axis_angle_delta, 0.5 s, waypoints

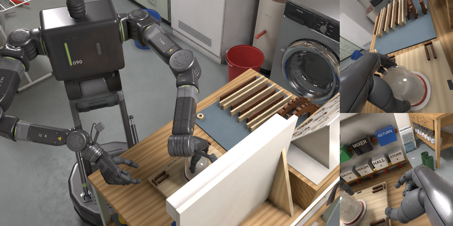R 556 76 1009, 4 82 -57, 100 -5 0, 30, tips 15 16 124, 15 78 126, 7 44 74, -10 40 66, -21 39 60. L 544 303 973, 0 0 -100, 72 -69 0, 81, tips 16 -2 124, 21 -97 125, 4 -98 125, -13 -93 121, -28 -87 110. Base. Camera 1331 5 2107, -67 17 -72, 27 96 -2

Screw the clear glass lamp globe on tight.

right position: 0.0 0.1 0.0; gripper: 3.0; thumb: 0.0 0.0 0.0; index: 0.0 0.1 0.0; middle: 0.0 0.0 -0.1; ring: 0.0 0.0 0.0; little: 0.0 0.0 0.0
left position: 0.0 -0.1 0.0; rotation: 0.00 0.01 -1.00 5.0; gripper: 6.4; thumb: 0.0 -1.6 0.0; index: 0.0 0.8 0.1; middle: 0.0 0.6 0.0; ring: 0.1 0.4 0.0; little: 0.0 -0.6 -0.2
